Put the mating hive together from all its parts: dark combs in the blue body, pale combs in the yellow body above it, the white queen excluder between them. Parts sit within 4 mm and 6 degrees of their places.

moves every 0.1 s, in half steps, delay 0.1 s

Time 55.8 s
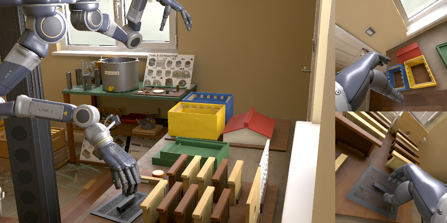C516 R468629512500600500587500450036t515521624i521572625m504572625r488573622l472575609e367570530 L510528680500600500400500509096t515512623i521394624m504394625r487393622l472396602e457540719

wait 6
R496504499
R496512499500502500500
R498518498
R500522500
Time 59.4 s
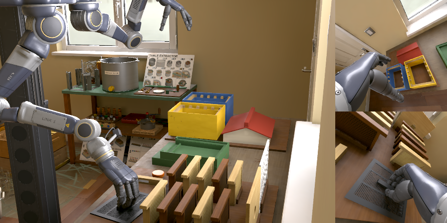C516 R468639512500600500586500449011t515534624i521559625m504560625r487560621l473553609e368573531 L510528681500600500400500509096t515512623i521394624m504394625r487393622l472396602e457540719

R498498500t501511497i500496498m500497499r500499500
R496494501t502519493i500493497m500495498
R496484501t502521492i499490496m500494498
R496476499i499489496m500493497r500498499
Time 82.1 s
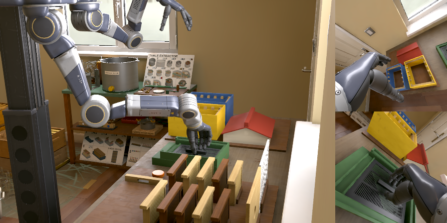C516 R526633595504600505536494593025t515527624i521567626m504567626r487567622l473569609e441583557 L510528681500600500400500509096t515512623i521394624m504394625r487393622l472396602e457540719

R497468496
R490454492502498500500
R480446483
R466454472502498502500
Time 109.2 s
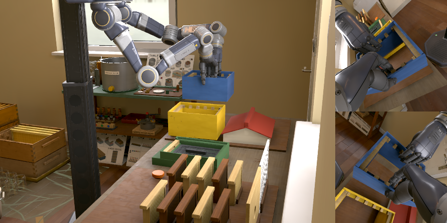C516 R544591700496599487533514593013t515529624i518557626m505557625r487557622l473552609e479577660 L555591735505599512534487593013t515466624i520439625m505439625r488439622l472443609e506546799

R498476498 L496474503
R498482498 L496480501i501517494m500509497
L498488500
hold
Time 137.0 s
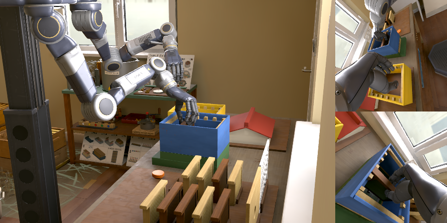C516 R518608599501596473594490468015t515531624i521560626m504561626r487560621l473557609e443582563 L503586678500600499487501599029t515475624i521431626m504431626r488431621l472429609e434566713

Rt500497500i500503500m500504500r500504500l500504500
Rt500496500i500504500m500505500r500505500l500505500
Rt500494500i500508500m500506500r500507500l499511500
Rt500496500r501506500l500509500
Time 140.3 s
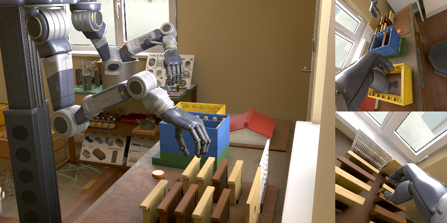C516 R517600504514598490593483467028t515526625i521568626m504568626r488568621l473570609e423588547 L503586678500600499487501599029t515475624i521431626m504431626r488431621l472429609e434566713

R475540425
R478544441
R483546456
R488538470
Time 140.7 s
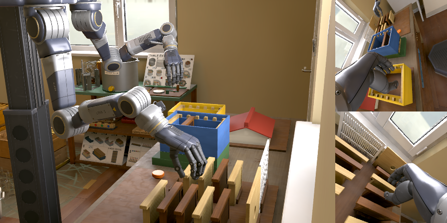C516 R513609488514598490593483466028t515526625i521568626m504568626r488568621l473570609e423588544 L503586678500600499487501599029t515475624i521431626m504431626r488431621l472429609e434566713

R492526479
R496512489
hold
hold
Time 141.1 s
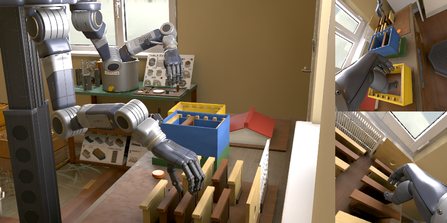C516 R512615483515598489593483466028t515526625i521568626m504568626r488568621l473570609e423588544 L503586678500600499487501599029t515475624i521431626m504431626r488431621l472429609e434566713

hold
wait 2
R496500503
hold
hold
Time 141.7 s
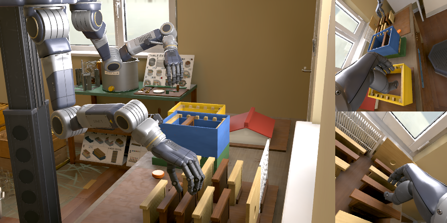C516 R512615483515598489593483466028t515526625i521568626m504568626r488568621l473570609e423588544 L503586678500600499487501599029t515475624i521431626m504431626r488431621l472429609e434566713

hold
R498504500
R498510500
R496518501
R496522501
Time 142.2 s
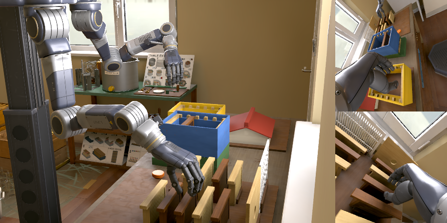C516 R511617483515598489593483466028t515526625i521568626m504568626r488568621l473570609e422588544 L503586678500600499487501599029t515475624i521431626m504431626r488431621l472429609e434566713

R496522501
R496520501
R498514500
R498508500
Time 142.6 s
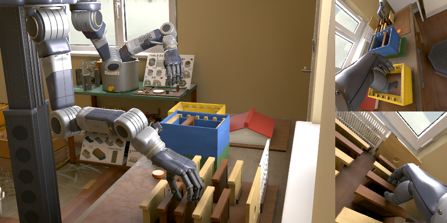C516 R511621483514598489593483466028t515526625i521568626m504568626r488568621l473570609e421588545 L503586678500600499487501599029t515475624i521431626m504431626r488431621l472429609e434566713

R498504500
hold
hold
R498504498
R497504496
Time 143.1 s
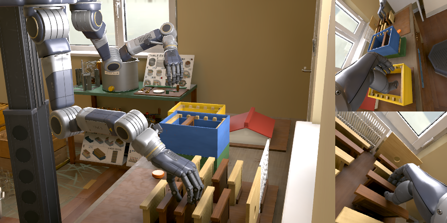C516 R511622483515598489593483466027t515527624i521568626m504568626r488568621l473570609e421588545 L503586678500600499487501599029t515475624i521431626m504431626r488431621l472429609e434566713

R495504497
hold
hold
hold
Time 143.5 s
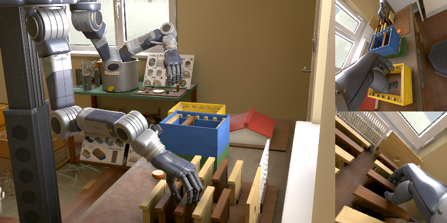C516 R511623483514598489593483466027t515526625i521568626m504568626r488568621l473570609e421588545 L503586678500600499487501599029t515475624i521431626m504431626r488431621l472429609e434566713

hold
hold
Rt500505500i500493500m500494500r500496500l500495500
hold
Rt500505500i500493500m500494500r500496500l500495500
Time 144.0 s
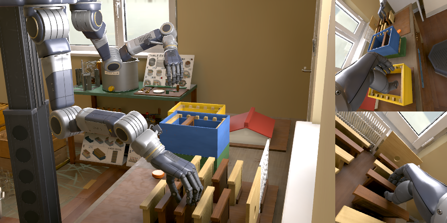C516 R511623483515598489593483466022t515528625i521565626m504565626r488567621l473568609e421588545 L503586678500600499487501599029t515475624i521431626m504431626r488431621l472429609e434566713

Rt500505500i500493499m500494499r500496500l500495500
Rt500501499i500497499m500498499r500495500l500494500
Rt500508498i500495499m500498499r500491500l500493500
Rt501515495i499493497m500498498
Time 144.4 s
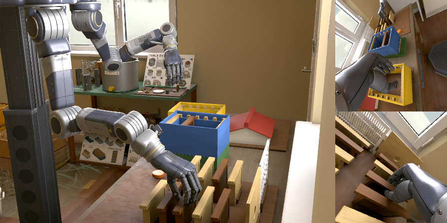C516 R511623483515598489593483466017t515529625i521560626m504561626r488561621l473561609e421588545 L503586678500600499487501599029t515475624i521431626m504431626r488431621l472429609e434566713

Rt502520494i499491497m500496499r500499500
Rm500497499r500497499
Rm500496499r501496498l500499500
Ri500491497
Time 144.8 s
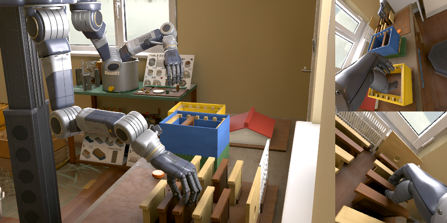C516 R511623483515598489593483467014t515531624i521560625m504561625r487560622l473557609e421588545 L503586678500600499487501599029t515475624i521431626m504431626r488431621l472429609e434566713

hold
Rt501518494
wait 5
R498482500
R498462500
R498442500
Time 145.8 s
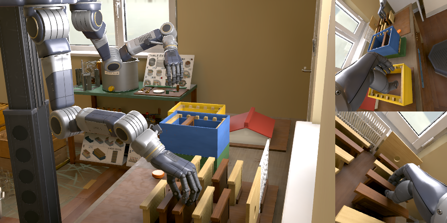C516 R511620483515598489593483467014t515531624i521560626m504560625r488560622l473557609e421588545 L503586678500600499487501599029t515475624i521431626m504431626r488431621l472429609e434566713

R498428500
R498422500e512494477
R498422502
R500424508
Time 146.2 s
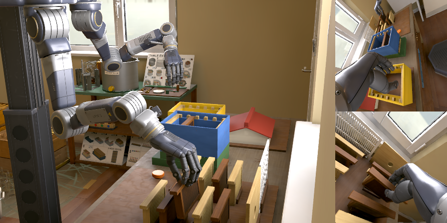C516 R511605483515598489593482466013t516532624i521560626m504560625r488559622l473557609e424587541 L503586678500600499487501599029t515475624i521431626m504431626r488431621l472429609e434566713

R504428522
R510440539502502502500
R513452557
R513464567t500516495
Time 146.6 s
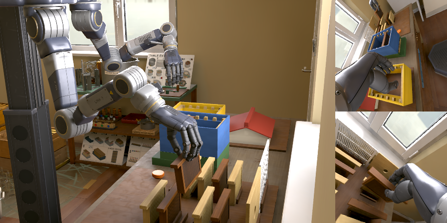C516 R513590490514598490592483465013t516532624i521560626m504560625r488559622l473557609e428586539 L503586678500600499487501599029t515475624i521431626m504431626r488431621l472429609e434566713

R514470571
R512476571500502500500
R512480571
R512482573502500502500
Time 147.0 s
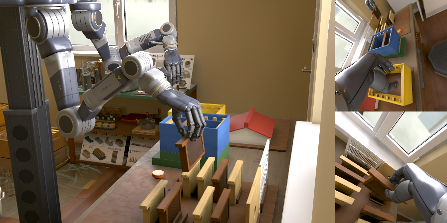C516 R516584505514598489592483464013t516532624i521560626m504560625r488559622l473557609e429586542 L503586678500600499487501599029t515475624i521431626m504431626r488431621l472429609e434566713

R514482571
R514484571
R512486573500502500500
R512486573
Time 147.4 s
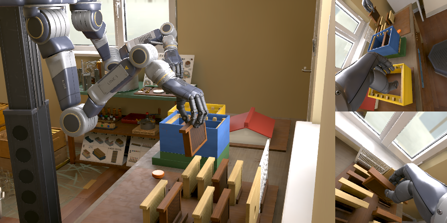C516 R519581522513599490592484464013t516532624i521560626m504560625r488559622l473557609e431586544 L503586678500600499487501599029t515475624i521431626m504431626r488431621l472429609e434566713

R514486573502500502500
R514488573t499516495m500497499r500496498
R513490575
R513492575
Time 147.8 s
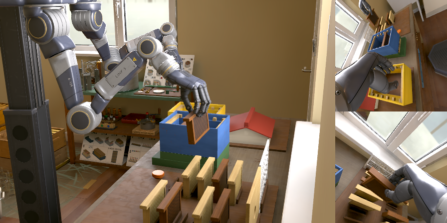C516 R523578538512599491592485463013t516532624i521560626m504560625r488559621l473557609e436585546 L503586678500600499487501599029t515475624i521431626m504431626r488431621l472429609e434566713

R510494573
R509496576
R507494576500502500500
R505496577
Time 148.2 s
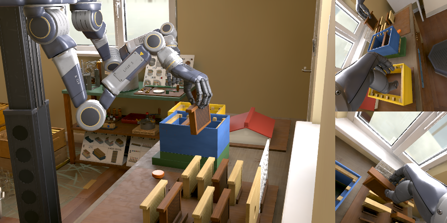C516 R526577555512599491592485463013t516532624i521560626m504560625r487559621l473557609e441583550 L503586678500600499487501599029t515475624i521431626m504431626r488431621l472429609e434566713

R507496576
R506498574
R510496571e532484516
R513498569
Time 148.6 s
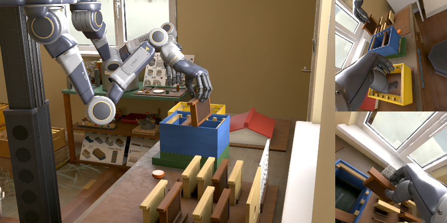C516 R528577572512599490591485462013t516532624i521560626m504560625r487558621l473557609e448580554 L503586678500600499487501599029t515475624i521431626m504431626r488431621l472429609e434566713

R517502568
R518510562
R518514550
R513512536
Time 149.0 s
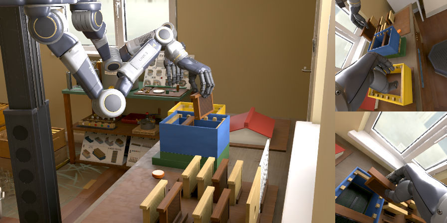C516 R531578585512599490591485462012t515533624i521560626m504559625r487558621l473557609e452577558 L503586678500600499487501599029t515475624i521431626m504431626r488431621l472429609e434566713

R507510525
hold
R498500500
hold
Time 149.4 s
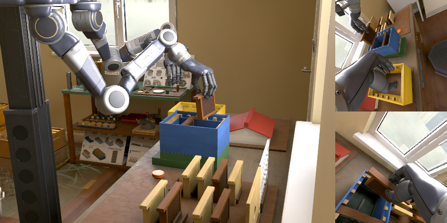C516 R534580592512599491592485463012t515533624i521560626m504559625r487558621l473557609e454576561 L503586678500600499487501599029t515475624i521431626m504431626r488431621l472429609e434566713

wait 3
R497498496
hold
R497498496
R497498496
hold
R498500498
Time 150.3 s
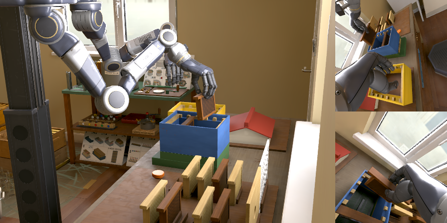C516 R534580591512599491592485463012t515533624i521560626m504559625r487558621l473557609e454576561 L503586678500600499487501599029t515475624i521431626m504431626r488431621l472429609e434566713

R496506499501496504500
R496514499501492506500
R496522499502488510500
R496530499502486512500t499515496i499490497m500499500l500499500
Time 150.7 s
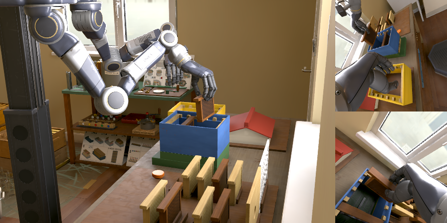C516 R533584592508599492594490468012t515533624i521560626m504559625r487558621l473557609e453576560 L503586678500600499487501599029t515475624i521431626m504431626r488431621l472429609e434566713

R498534498502490508500
R498534500
R498532498
R498532498
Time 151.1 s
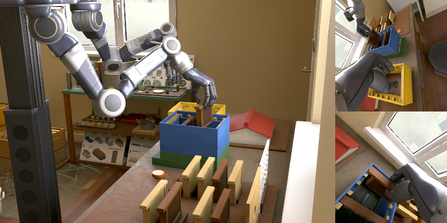C516 R533590592505600493596494472013t515533624i520560626m504560626r487558621l473556609e451578559 L503586678500600499487501599029t515475624i521431626m504431626r488431621l472429609e434566713

R498534498
R498532498
R497528496500500500500
R497526496
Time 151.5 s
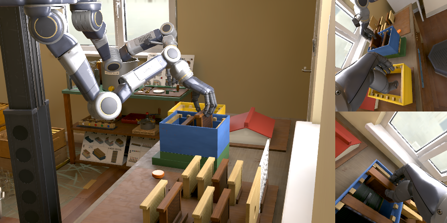C516 R533599592504600493596494472013t515533624i520560626m504560626r487558621l473556609e447580559 L503586678500600499487501599029t515475624i521431626m504431626r488431621l472429609e434566713

R498520498
R498512498
R498506498
hold
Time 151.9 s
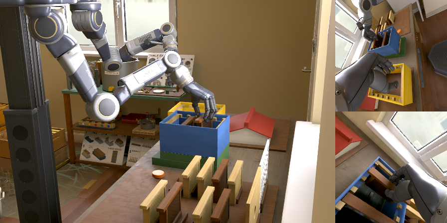C516 R533602592505600493596494472013t515533624i520561626m504560626r487558621l473556609e446581558 L503586678500600499487501599029t515475624i521431626m504431626r488431621l472429609e434566713

R498498498
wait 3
R497502496502500502500
R499506496507498503500
R499512496509496504500
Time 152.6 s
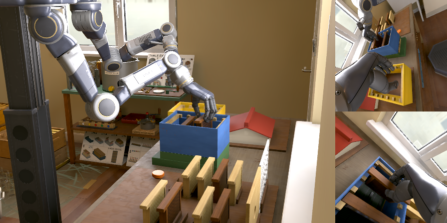C516 R533602592504600493596494472013t515533624i520560626m504560626r487558621l473556609e446581558 L503586678500600499487501599029t515475624i521431626m504431626r488431621l472429609e434566713

R499516496509494504500
R498518498507496503500
R498516498
R498514498
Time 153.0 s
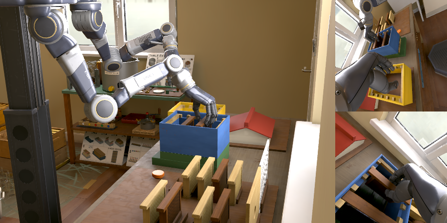C516 R533606592501600499597499475013t515533624i520561626m504560626r487558621l473556609e445581557 L503586678500600499487501599029t515475624i521431626m504431626r488431621l472429609e434566713

R498514498
R496510499
R496506499
R498502498
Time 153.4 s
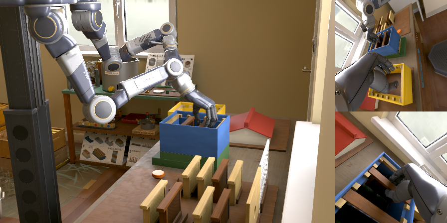C516 R533609592501600499597499475013t515533624i520561626m504560626r487558621l473556609e444582557 L503586678500600499487501599029t515475624i521431626m504431626r488431621l472429609e434566713

hold
hold
Rt500511496i500492497r500498499l499499500
Rt500504499i500497499m500499500r500499500l500499500
Rt500499500i500501500m500501500r500501500l500501500
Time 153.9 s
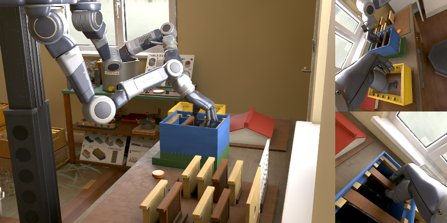C516 R533610592501600499597499475013t515533624i520561626m504560626r487558621l472556609e444582557 L503586678500600499487501599029t515475624i521431626m504431626r488431621l472429609e434566713

Rt500498500i500502500m500503500r500503500l500503500
Rt500497500i500504500m500504500r500504500l500505500
Rt500496500i500504500m500505500r500505500l500505500
Rt500493500i500508500m500508500r500509500l500510500
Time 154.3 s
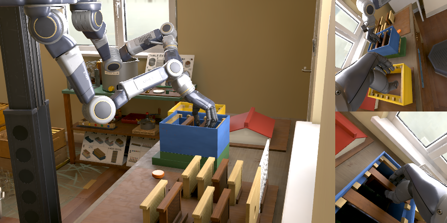C516 R533610592501600499597499475019t515530624i521564626m504563626r487561621l472559609e444582557 L503586678500600499487501599029t515475624i521431626m504431626r488431621l472429609e434566713

Ri500506500l501509500
Rt500497500l500509500
Rr500502501l500506500
hold
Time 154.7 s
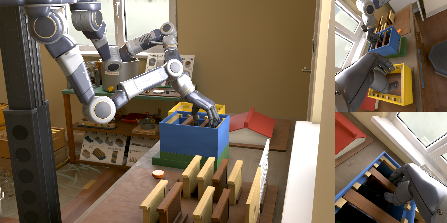C516 R533610592501600499597499475031t515524625i521570626m504570626r487569621l473569609e444582557 L503586678500600499487501599029t515475624i521431626m504431626r488431621l472429609e434566713

Ri500499500
hold
hold
R498480498t500501500i500499500m500498500r500499500l500498500
R498460498
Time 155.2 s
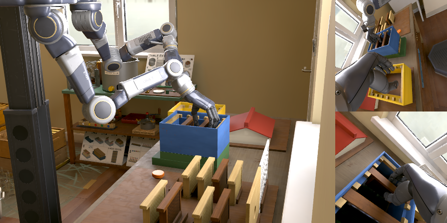C516 R533608592501600499597499475031t515524625i521569626m504570626r487570622l473572609e444582557 L503586678500600499487501599029t515475624i521431626m504431626r488431621l472429609e434566713

R497440493502502500500
R492432481502504498500t500501500
R485448454503504495500
R476474429503506495500
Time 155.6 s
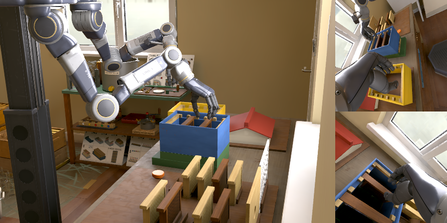C516 R533596589503600500596497473029t515525625i521569626m504568626r487569622l473571609e446581557 L503586678500600499487501599029t515475624i521431626m504431626r488431621l472429609e434566713

R472490418504506497500
R473494416504506497500
R473496416504506497500
R473498416502506498500
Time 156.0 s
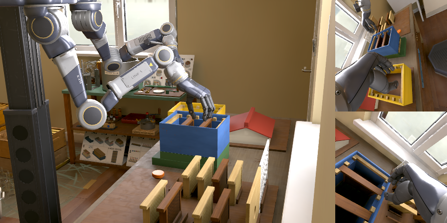C516 R526594569506600504595496468028t515525625i521569626m504568626r487569622l473571609e436585552 L503586678500600499487501599029t515475624i521431626m504431626r488431621l472429609e434566713

R471500416
R471500416502502498500
R471502416
R474504417
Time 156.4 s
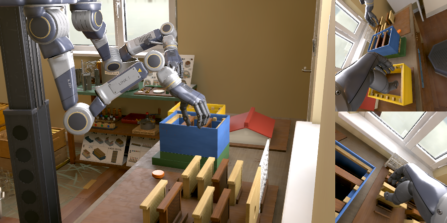C516 R521594553507600504594495466028t515525625i521569626m504568626r487569622l473571609e429587551 L503586678500600499487501599029t515475624i521431626m504431626r488431621l472429609e434566713

R476504419
R476506419
R478508417
R477508413
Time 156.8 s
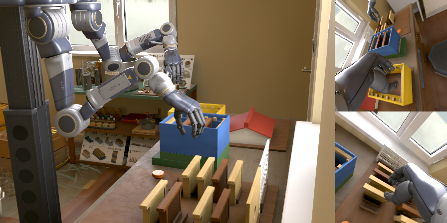C516 R516595535507600504594495466028t515525625i521569626m504568626r487569622l473571609e424588550 L503586678500600499487501599029t515475624i521431626m504431626r488431621l472429609e434566713

R475510415
R476512417
R474514419
R475514421e499500484
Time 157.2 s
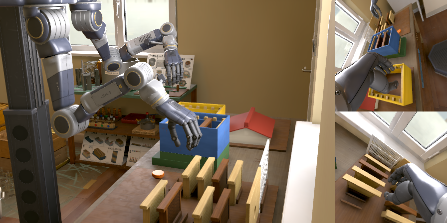C516 R511598515507600505594495466028t515525625i521569626m504568626r487569622l473571609e422588548 L503586678500600499487501599029t515475624i521431626m504431626r488431621l472429609e434566713

R475518423
R475520421
R473526426
R474534432
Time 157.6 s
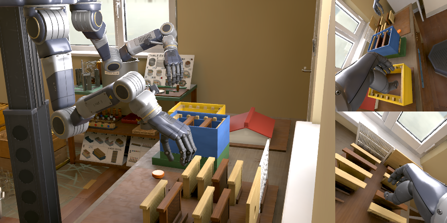C516 R506603498507600505594495466028t515525625i521569626m504568626r487569622l473571609e422588545 L503586678500600499487501599029t515475624i521431626m504431626r488431621l472429609e434566714

R477542445
R481542457
R484536471
R488526480
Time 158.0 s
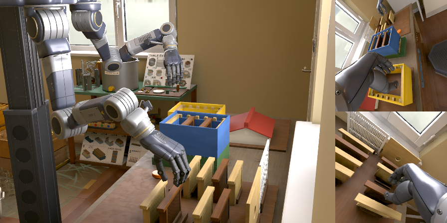C516 R502612488507600505594495466028t515525625i521569626m504568626r487569622l473571609e422588544 L503586678500600499487501599029t515475624i521431626m504431626r488431621l472429609e434566714

hold
R497502496
hold
R498500500
hold
R498504500
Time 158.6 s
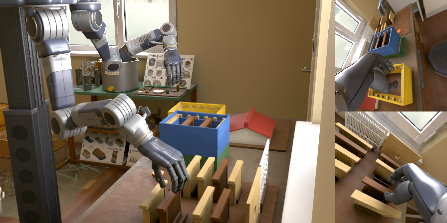C516 R501614487507600504594495466028t515525625i521569626m504568626r487569622l473571609e422588544 L503586678500600499487501599029t515475624i521431626m504431626r488431621l472429609e434566713

R498508500
R498512500
R496516499
R496520499
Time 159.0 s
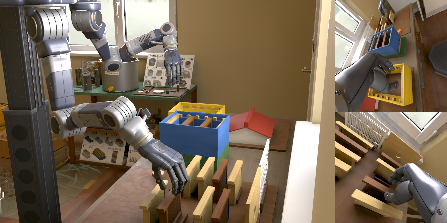C516 R501616487507600504594495466028t515525625i521569626m504568626r487569622l473571609e421588544 L503586678500600499487501599029t515475624i521431626m504431626r488431621l472429609e434566714

R496520501
R498516500
R498514498
R498510498
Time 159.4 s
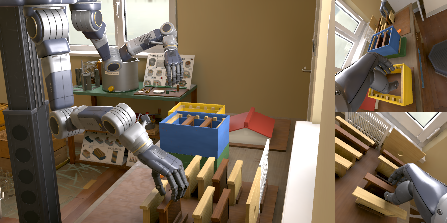C516 R501620487507600504594495466028t515525625i521569626m504568626r487569622l473571609e420589545 L503586678500600499487501599029t515475624i521431626m504431626r488431621l472429609e434566713

R498506498
hold
hold
R498500500
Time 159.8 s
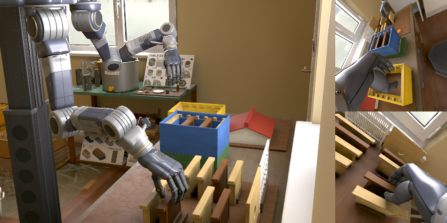C516 R501622486507600504594495466028t515525625i521569626m504568626r487569622l473571609e420589546 L503586678500600499487501599029t515475624i521431626m504431626r488431621l472429609e434566713

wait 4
R498500500
hold
hold
hold
Rt500505500i500493500m500494500r500494500l500495500
hold
Rt500505500i500493500m500494500r500494500l500495500
Rt500505500i500493500m500494500r500494500l500494500
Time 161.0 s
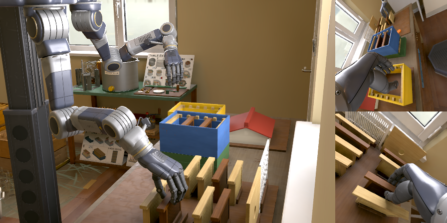C516 R501622487507600504594495466021t515529625i521564626m504564626r487565622l473567610e420589546 L503586678500600499487501599029t515475624i521431626m504431626r488431621l472429609e434566713

Rt500500499i500498499m500494499r500494500l500494500
Rt500506498i500496498m500498499r500493500l500493500
Rt501513496i500495497r500498499
Rt502519495i500493498m500499499r501498499
